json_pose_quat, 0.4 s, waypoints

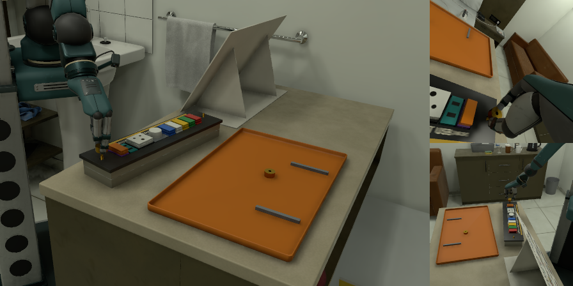R 84 -471 83, 0 0 -100, 2 -100 0, 8, tips 16 30 124, 16 63 125, 6 44 63. Base. Camera -97 -1274 475, 44 79 -43, 89 -46 6
{"arm": {"position": [0.084, -0.471, 0.083], "rotation": [0.002, 1.000, 0.009, 0.000], "gripper": 0.008, "thumb": [0.016, 0.030, 0.124], "index": [0.016, 0.063, 0.125], "middle": [0.006, 0.044, 0.063]}, "base": [0.000, 0.000, 0.000]}

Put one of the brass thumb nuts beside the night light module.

{"arm": {"position": [0.084, -0.471, 0.077], "gripper": 0.000, "thumb": [0.017, 0.043, 0.120], "index": [0.017, 0.051, 0.122], "middle": [0.006, 0.045, 0.063]}}
